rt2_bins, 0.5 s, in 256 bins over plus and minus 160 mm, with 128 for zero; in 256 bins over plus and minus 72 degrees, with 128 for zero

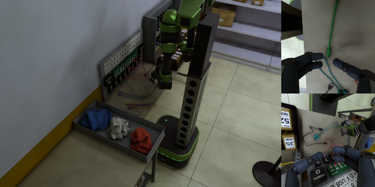R 300 -322 314, 10 46 -88, -24 87 43, 22, tips 0 -20 129, 12 19 131, -12 19 131. L 270 -49 40, -2 -12 -99, 100 6 -3, 22, tips 0 20 129, 12 -19 130, -12 -19 131. Base. Camera -433 1564 1490, 35 -66 -67, -88 -48 1

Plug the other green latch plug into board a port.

0 128 128 128 128 128 128 209 128 128 128 128 128 128 128 128 128 127 130 105 128 129 129 211 128 128 128 128 128 128 128 128 128 128 128 128
